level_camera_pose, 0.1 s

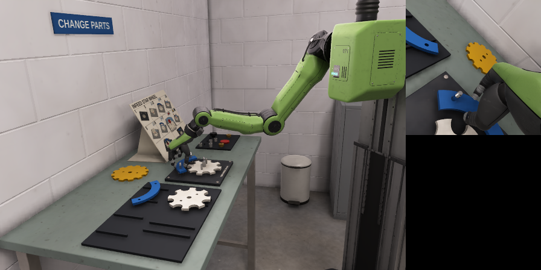R -116 475 1181, 3 100 4, -100 3 8, 13, tips 15 27 124, 15 65 125, 6 45 63, -10 43 56. Base. Camera 512, -1 29 96, 100 5 0
R471619545503600504400503508013t500500500i500500500m500500500r500500500 B500500500

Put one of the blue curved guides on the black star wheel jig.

R471620545503600505400503508000t503534486i507465483
